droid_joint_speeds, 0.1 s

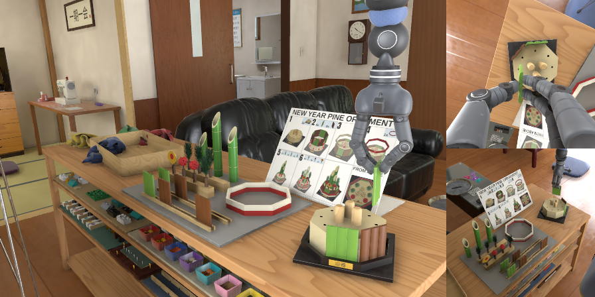R joints 91 60 -116 80 -65 5 7, 761 -627 223, -1 1 -100, -24 97 1, 1, tips 0 -13 176, 15 11 178, -15 11 178. Torso joints 934. Camera -20 -967 476, 66 71 -25, 73 -69 -4

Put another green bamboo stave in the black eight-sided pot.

[0.09, -0.03, -0.27, -0.18, 0.19, 0.18, -0.45, 1.00, 0.000, 0.000, 0.000, 0.000, 0.000, 0.000, 0.000, 0.000, 0.000, -0.023]
